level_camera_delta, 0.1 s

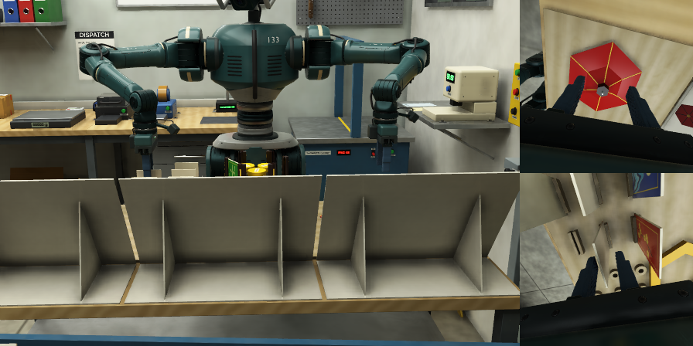R -324 449 1570, 0 100 0, 2 0 -100, 28. L 344 426 1558, 0 100 0, 1 0 -100, 62. Base. Camera 597, 0 28 96, 100 1 0

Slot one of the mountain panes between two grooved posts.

R500500500500500500472 L500500500 B500500500
